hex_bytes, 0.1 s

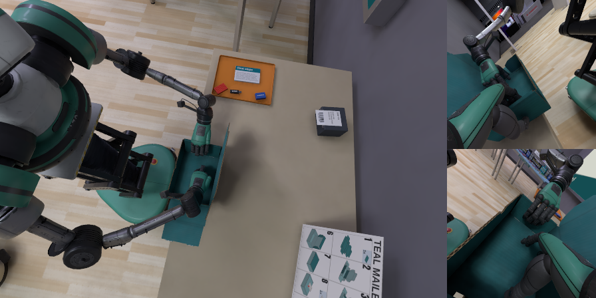R -59 962 177, 2 100 2, 20 -3 98, 96, tips 16 -12 122, 23 104 125, 6 106 125, -10 41 66, -21 39 59. L -65 944 335, -3 99 -13, 21 14 97, 20, tips 16 -32 122, 21 -66 123, 5 -68 123, -12 -71 120, -28 -76 109. Base. Camera 1756, 5 94 33, 100 -5 0

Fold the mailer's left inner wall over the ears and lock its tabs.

8008008008008008001777F17FA8028008008008008008008008008008008008007FA80C8187008057EFF2680182F81D8007E8811800800800800800800800811800800800800
